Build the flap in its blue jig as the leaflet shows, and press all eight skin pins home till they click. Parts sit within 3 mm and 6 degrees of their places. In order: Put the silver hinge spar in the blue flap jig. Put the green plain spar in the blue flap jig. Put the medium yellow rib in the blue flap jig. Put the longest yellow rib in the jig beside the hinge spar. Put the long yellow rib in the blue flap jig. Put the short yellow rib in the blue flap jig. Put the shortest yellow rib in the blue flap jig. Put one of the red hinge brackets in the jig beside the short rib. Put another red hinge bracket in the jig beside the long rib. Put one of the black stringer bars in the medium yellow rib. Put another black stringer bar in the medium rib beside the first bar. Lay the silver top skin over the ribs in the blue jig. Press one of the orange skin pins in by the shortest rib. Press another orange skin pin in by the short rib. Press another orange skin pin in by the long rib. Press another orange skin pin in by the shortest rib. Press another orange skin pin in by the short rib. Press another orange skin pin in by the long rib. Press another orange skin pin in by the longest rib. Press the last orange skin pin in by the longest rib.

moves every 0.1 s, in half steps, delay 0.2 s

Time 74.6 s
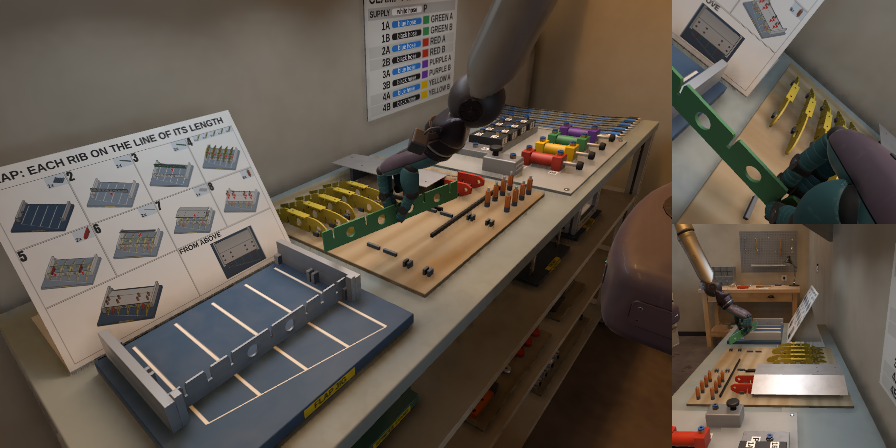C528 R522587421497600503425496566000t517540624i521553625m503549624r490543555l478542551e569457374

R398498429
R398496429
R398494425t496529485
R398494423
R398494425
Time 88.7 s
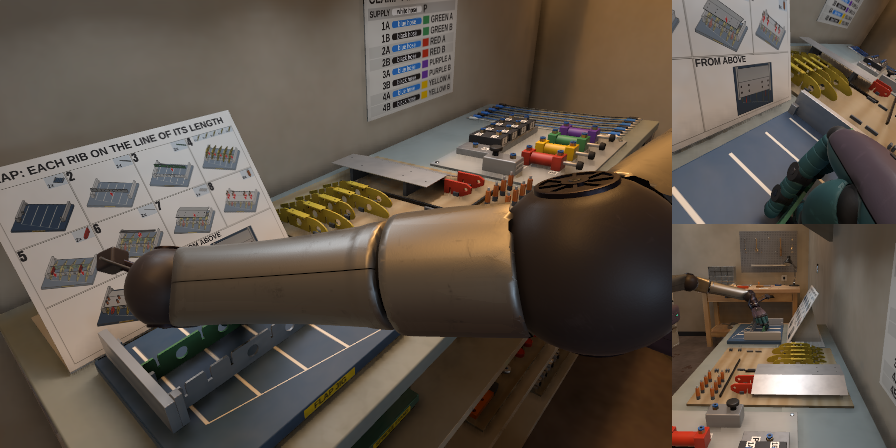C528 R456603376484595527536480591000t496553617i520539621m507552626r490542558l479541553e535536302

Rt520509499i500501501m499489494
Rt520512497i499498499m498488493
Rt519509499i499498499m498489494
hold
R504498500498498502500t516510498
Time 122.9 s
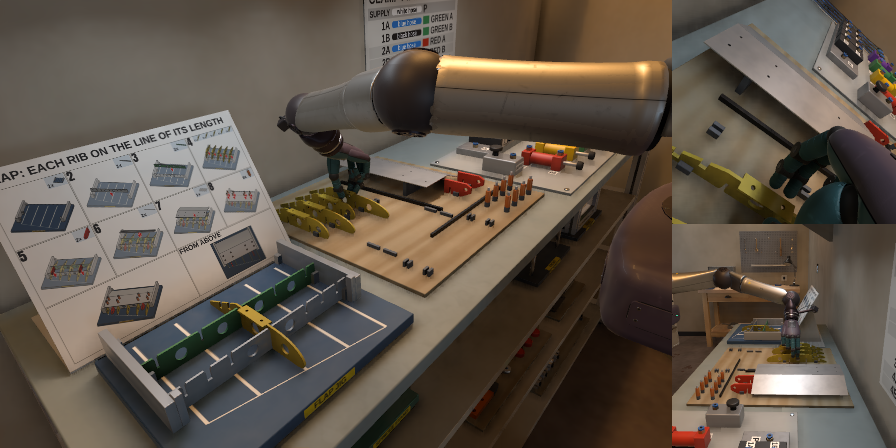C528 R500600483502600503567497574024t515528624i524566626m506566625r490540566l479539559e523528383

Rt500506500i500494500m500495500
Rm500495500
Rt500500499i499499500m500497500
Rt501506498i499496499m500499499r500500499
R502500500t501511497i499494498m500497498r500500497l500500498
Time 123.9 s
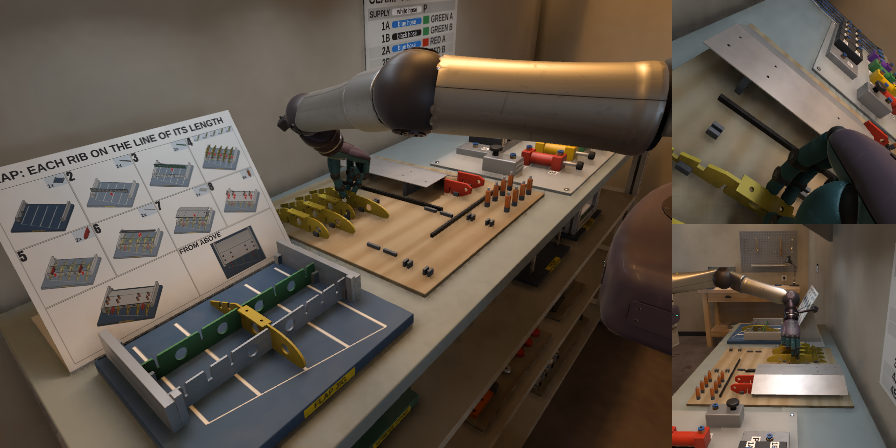C528 R500600483502600503567497574012t515532625i525559626m506559625r490540563l479539557e523528383

R502494500
R502488500r500501497l500501498
R502476500
R502462498
R506448494r500501498l500501498
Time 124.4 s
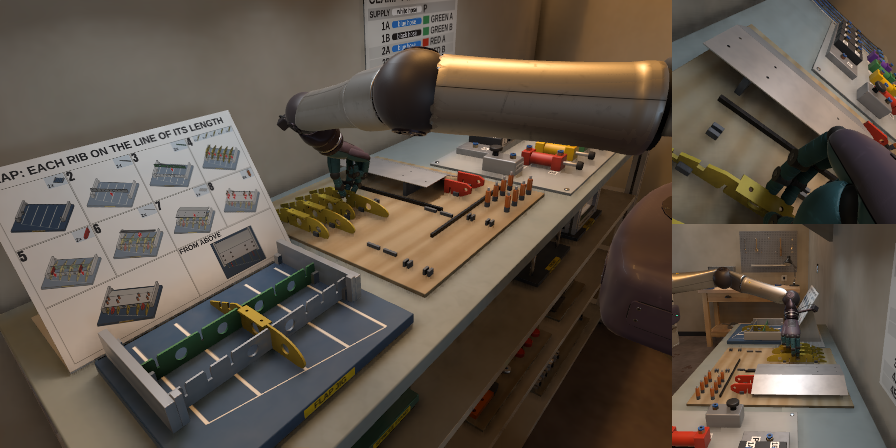C528 R500599483502600503567497574012t515532625i525559626m506559625r490541558l479540553e523528383

R513436485498498502500
R521428479496498504500
R527422475496500504500r499502499e498442464
R528428463496500504500e498444454
R527440445496500502500
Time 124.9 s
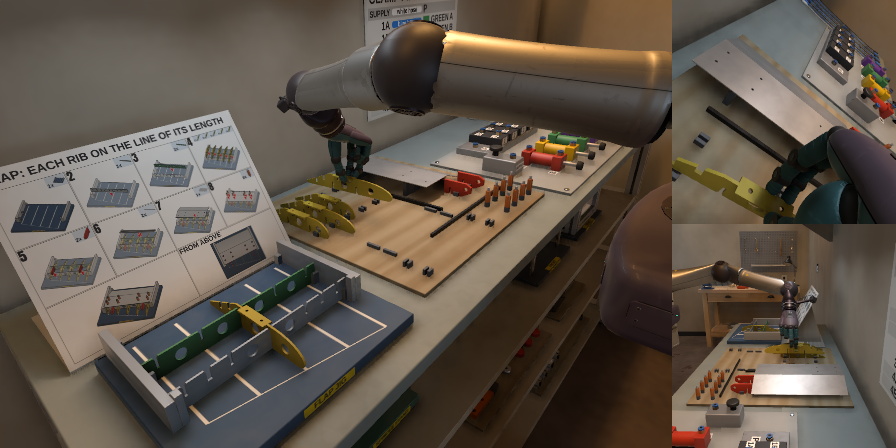C528 R501589481501600502567498574012t515532625i525558626m506559625r490542556l478541551e523521380

R522460419496500502500
R517476397
R514490383
R512496377
R510500375
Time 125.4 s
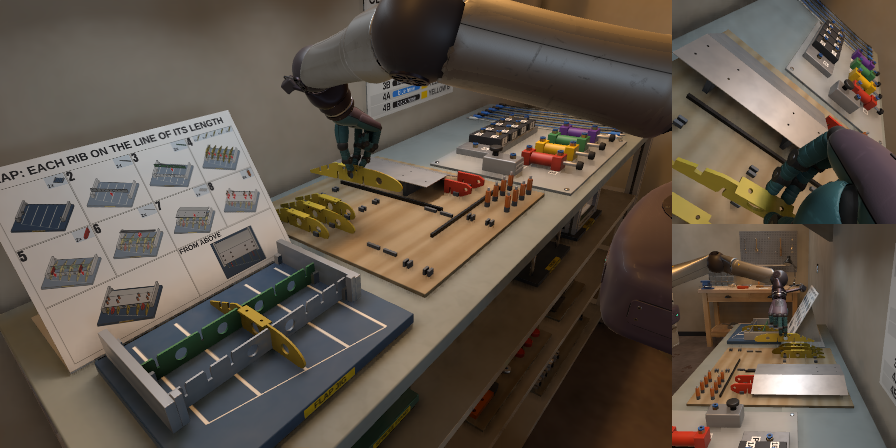C528 R505579470499600500567501574012t515532625i525558626m506559625r490543556l478541551e522510366

R508500375
R508500373e516486387
R512500371
R510498371
R508496371
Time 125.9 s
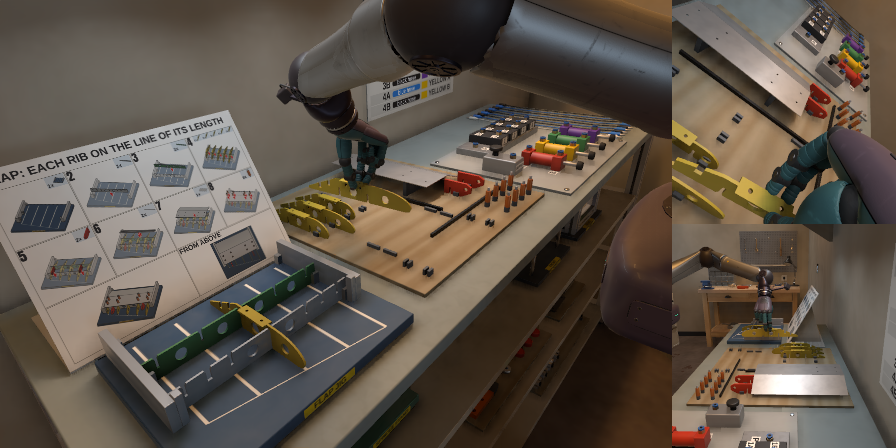C528 R506579445499600500567501574012t515532625i525558626m506559625r490543556l478541551e524504344

R498496372
R482500375
R468502377
R458504378
R452504384e527518437
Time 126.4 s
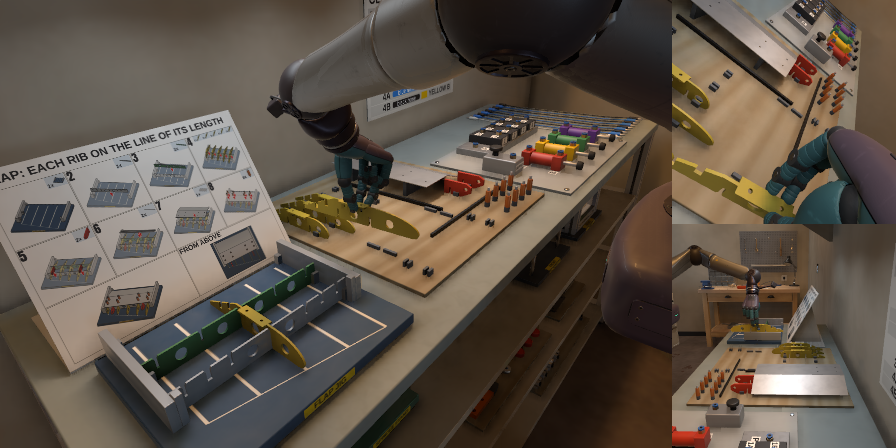C528 R505579418499600500567501574011t515532625i525558626m506559625r490543556l478541551e530501323

R451506394
R454512414
R461518436
R470522455
R479520471
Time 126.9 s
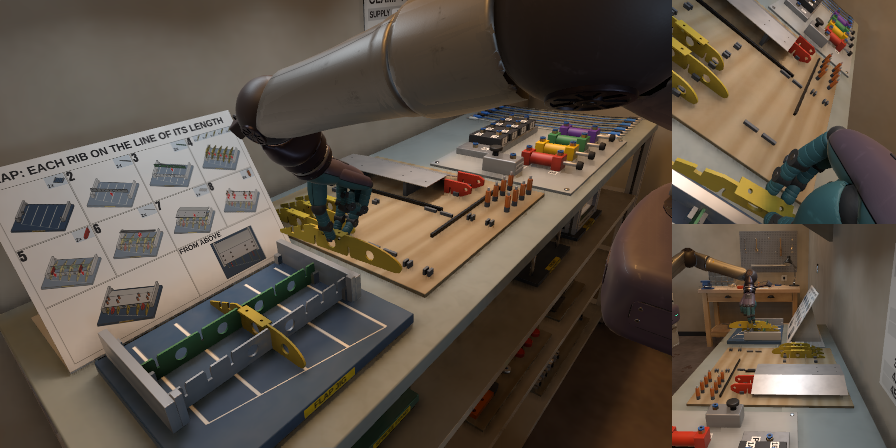C528 R495581398499600500567501574011t515532625i525558626m506559625r490543556l478541551e535504311

R487514481
hold
Rt503510497i498493497m500496499
hold
hold
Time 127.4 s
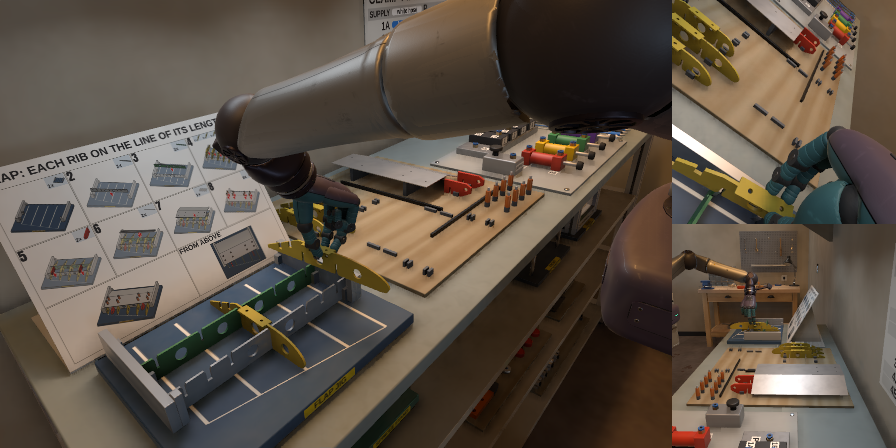C528 R491584392499600500567501574011t515532625i525558626m506559625r490543556l478541551e535507310

R502502502500502500500
R500506502502504500500
R500510502502508500500
R500514500504510500500
R500518500
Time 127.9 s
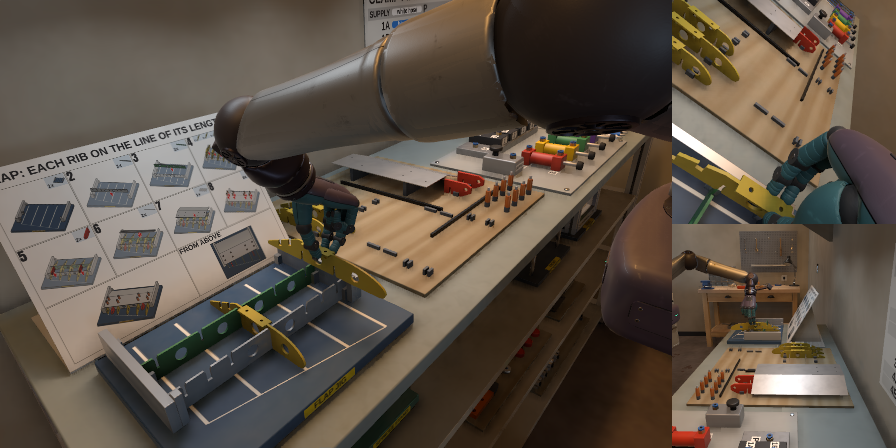C528 R491585392499600500568501574012t516532625i524558626m507559626r490543556l478541551e535507310

R500520502502508500500
R500520502
R502518502t501510497i499494498
R502516500
R502514500
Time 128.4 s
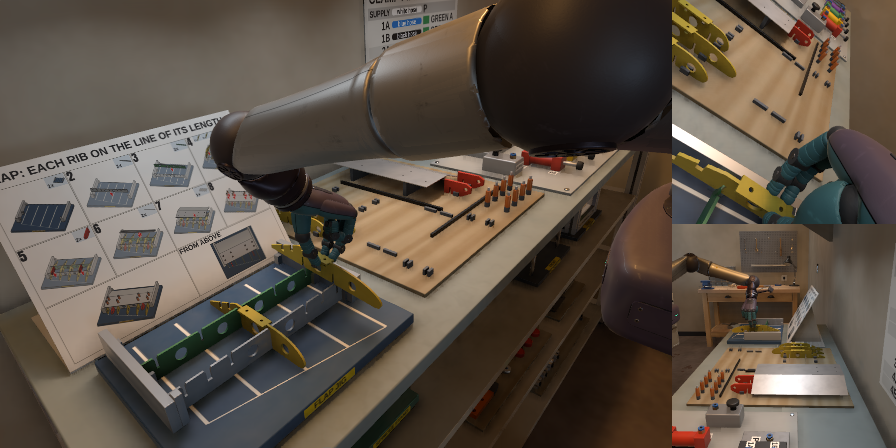C528 R490589393500600502572499570012t516532625i524558626m507559626r490543556l478541551e533511311

R502512500
hold
R502504500
hold
hold
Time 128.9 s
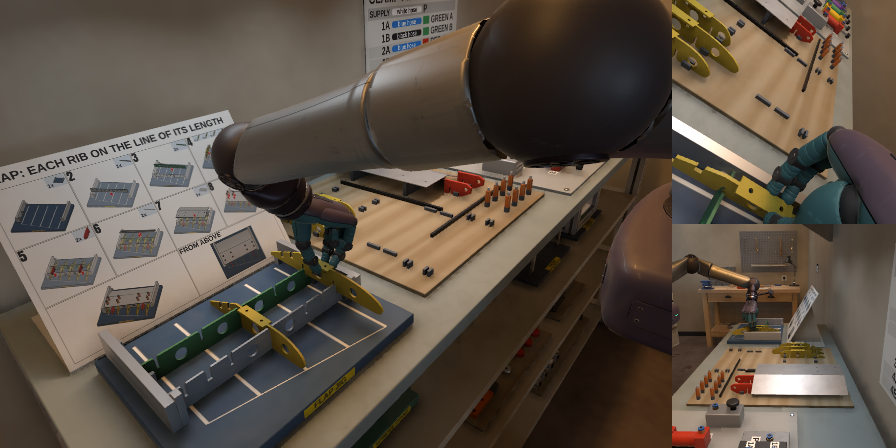C528 R490591393500600502572499569012t515532624i524558626m507559626r490543556l478541551e532512311

hold
R504498502498498498500
R506498500496498496500
R506498500494498496500
R504500500496500496500
hold
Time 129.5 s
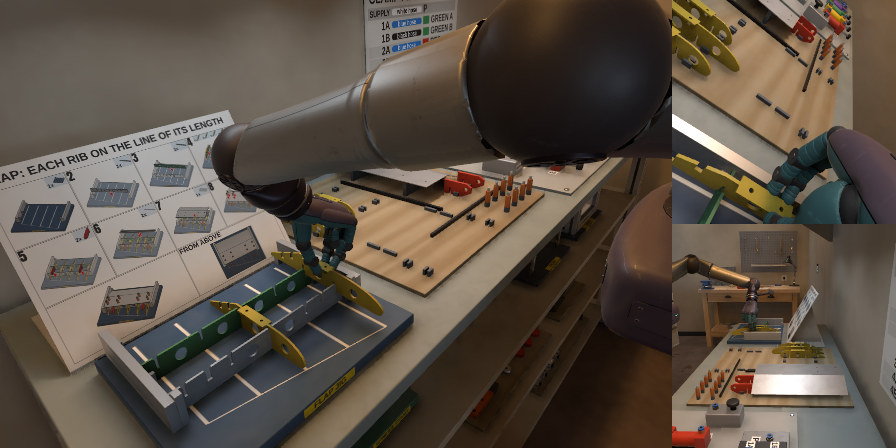C528 R490592393501600500571499570012t515532624i524558626m507559626r490543556l478541551e532512312

hold
hold
R504498500
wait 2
R504498500498498498500
R504498500498498496500
hold
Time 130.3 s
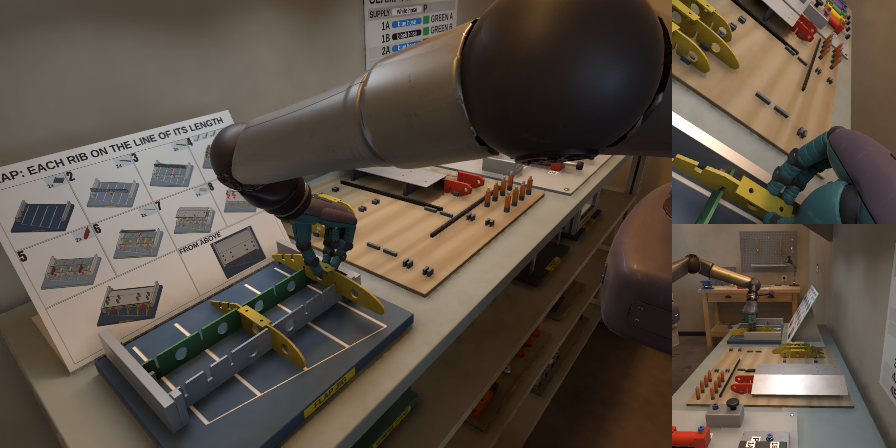C528 R490592393502600499571499570012t515532624i524558626m507559626r490543556l478541551e531512313

Rm499495498
R502500498500500498500
R502502498
R502504500
R502504500
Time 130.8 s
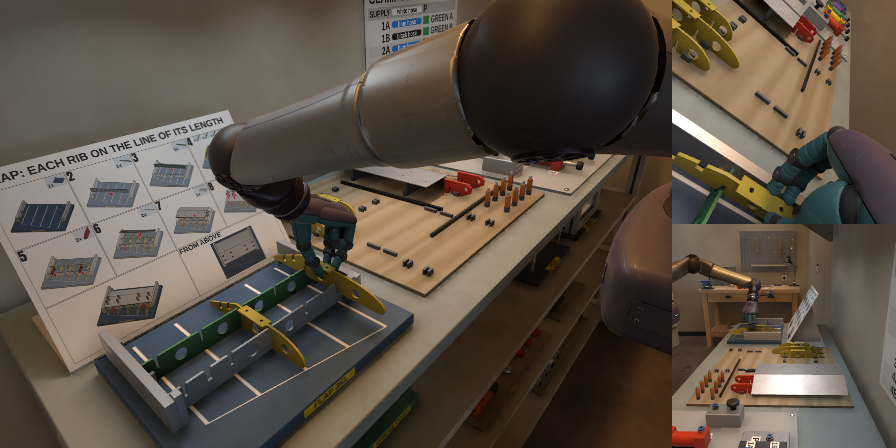C528 R491592393504600498571498571012t515532624i524558626m506559626r490543556l478541551e531512313

R504504500
R504504500
R504504500
hold
R502502500
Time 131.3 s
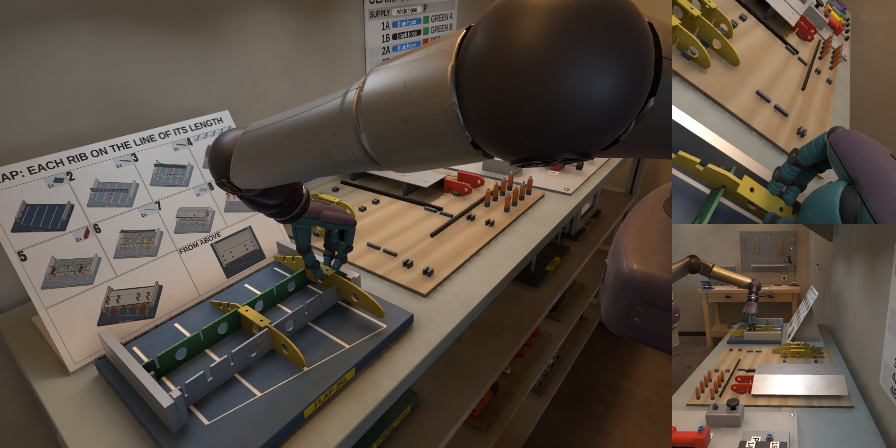C528 R491593392505600498571498571012t515532624i524558626m506559626r490543556l478541551e531513313

hold
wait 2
Rt501508498i499496499m500497498
R504496500t500503500i500499500m500499500
Rt500499500i500501500m500501500
R502494502t500497500i500503500m500503500
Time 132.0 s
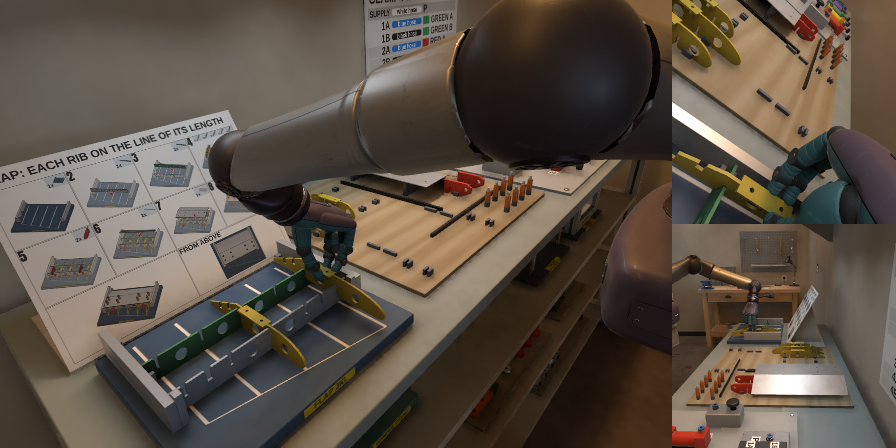C528 R490594392505600498571498571012t515532624i524558626m506559626r490543556l478541551e531513313

R502494500t500496500i500504500m500504500
R502492500t500501500i500501500m500501500
R502486500t500500499i500504500m500503500r500499502l501498503
R502478500t500499500m500503500r500498506l500498505
R502472500r500499504l500499504
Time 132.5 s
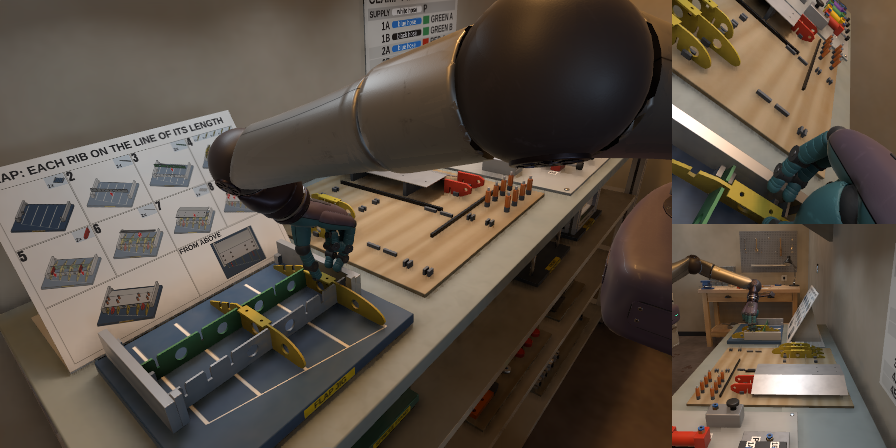C528 R491593392505600498571498571019t515528625i525562626m506563626r490543556l478541551e531513313

R502468498t500499500i499501499r500499506l500500502
Rr500499505l501500502e506494496
R504484498r500498503
Rr500500502l500500502
Rl500500502
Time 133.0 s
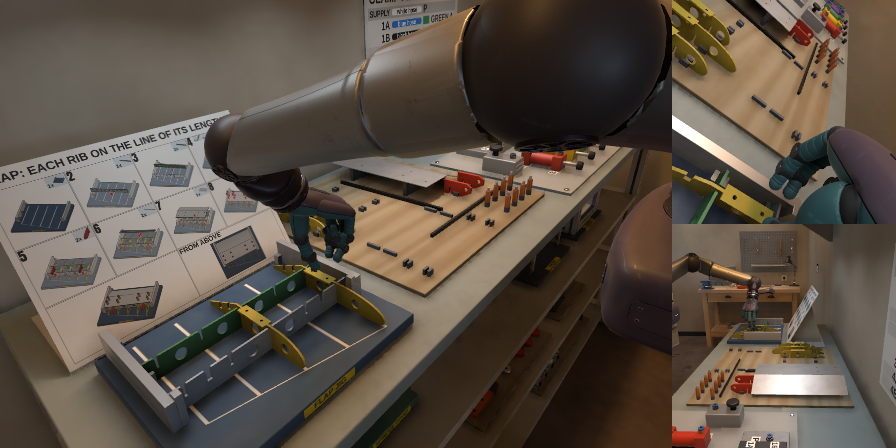C528 R490588392505600498571498571022t515528624i524565625m506566626r490541564l478540556e532510313

hold
hold
R504496504500492502500l500500501
R508492508500484502500i500501500
R515486511500470504500
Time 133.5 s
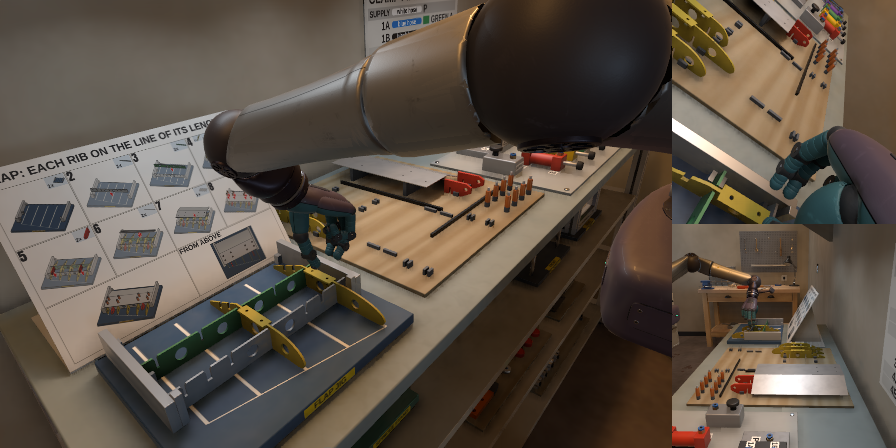C528 R490588392505600498571498571022t515528624i524565625m506566626r490541566l478539559e532511313

R519482515500460504500
R521478519500454506500
R521478521502452506500t500499500m500501499
R521478521502450506500e535460476
R521480521502450506500
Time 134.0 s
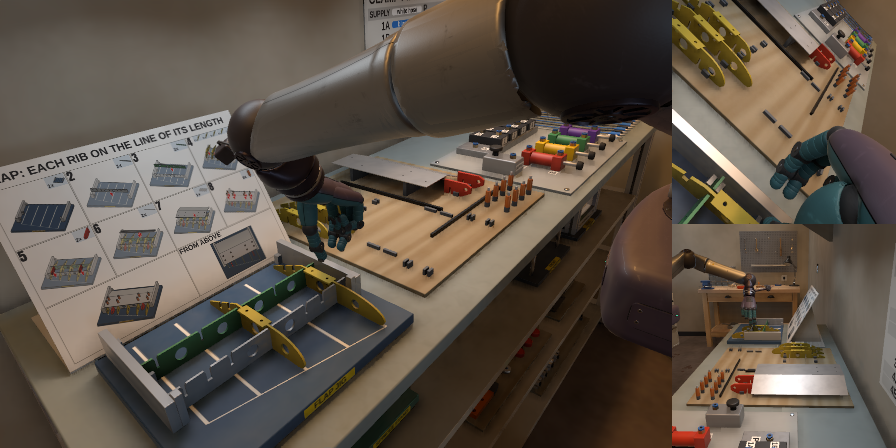C528 R493585395502600499554500584023t515528624i524566625m506566626r490541566l478539559e536506309

R521484525502450504500
R523488529502450502500
R524492533500450500500
R526492537500450500500
R526492539500450502500
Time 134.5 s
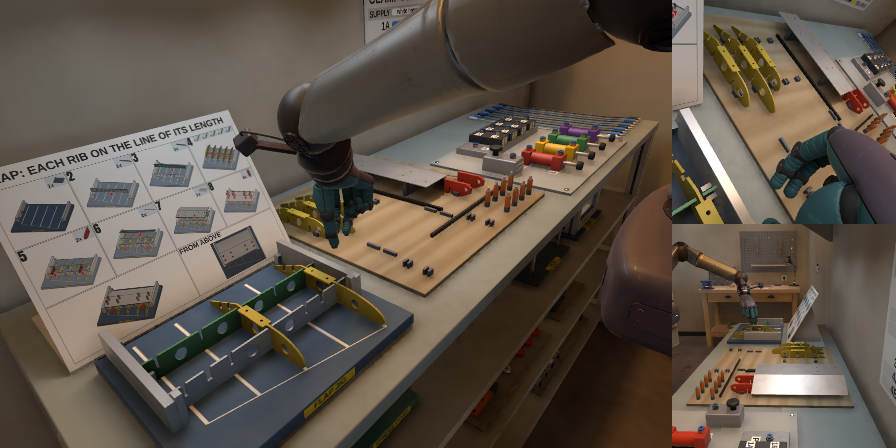C528 R496582399500600500526500597024t515527624i524566625m506567625r490541566l478539559e542497307

R524494539500450502500
R524496539502450502500
R524498539502448500500
R524498539502448500500
R526498539500450500500
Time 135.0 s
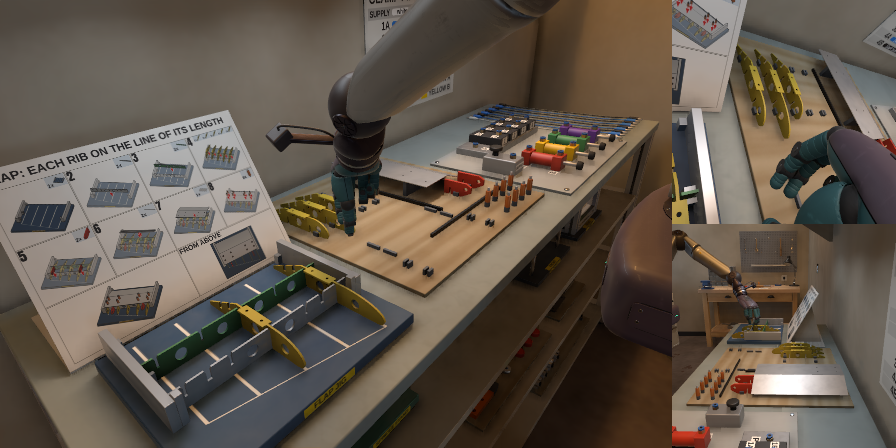C528 R500581406500600499492501600024t515527624i524566625m506567625r490541566l478539559e546483315

R526496539500450502500
R524494539500450502500
R524494539500450502500
R522494539500450502500
R520494539500450502500
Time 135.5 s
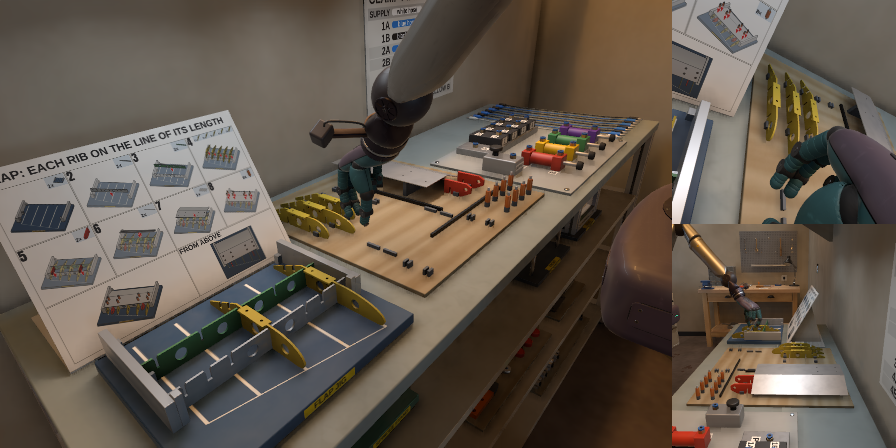C528 R505581414500600500456501590024t515527624i524566625m506567625r490541566l478539559e552467337

R520492539500452502500
R514492539502452502500
R510492540502452502500
R500496540504452502500
R494496542504452504500
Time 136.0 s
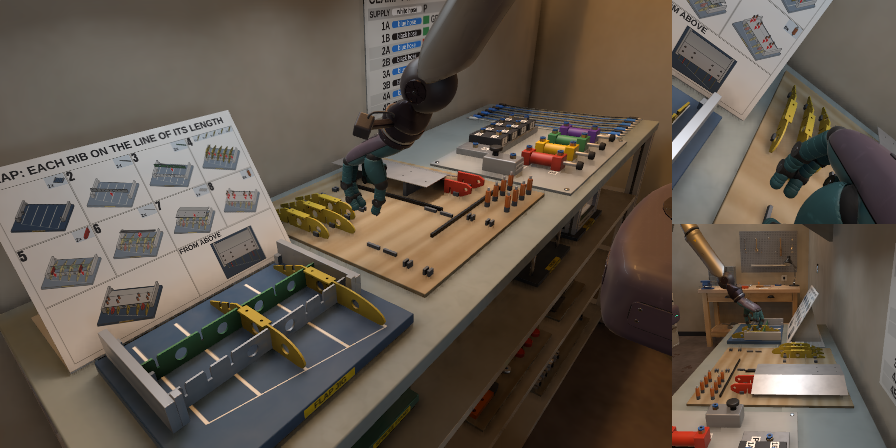C528 R509581422501600500429500571024t515527624i524566625m506567625r490541566l478539559e565458366

R490500545504450504500
R488500545504450504500
R488500545504450504500
R488500545504450504500
R488500547504450504500
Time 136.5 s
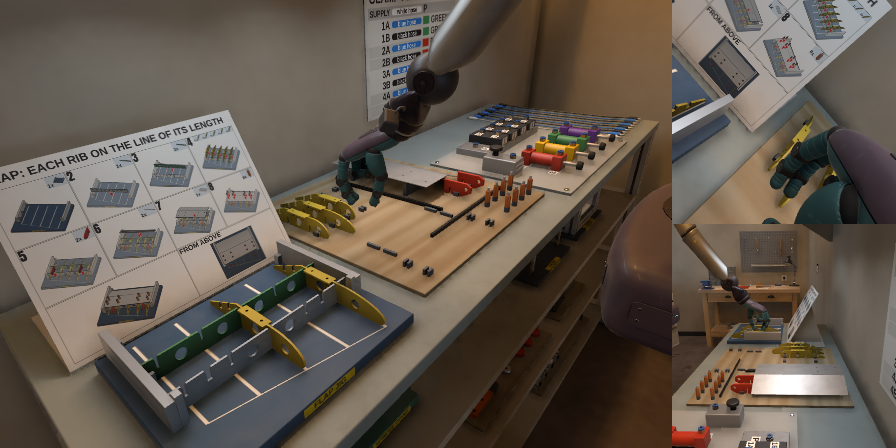C528 R507581429500600503411499546024t515527624i524566625m506567625r490541566l478539559e580460392

R486498549504450504500
R486498551504452504500
R484498549504452504500
R484500547506450504500e573620599
R484502547506450504500e558624585
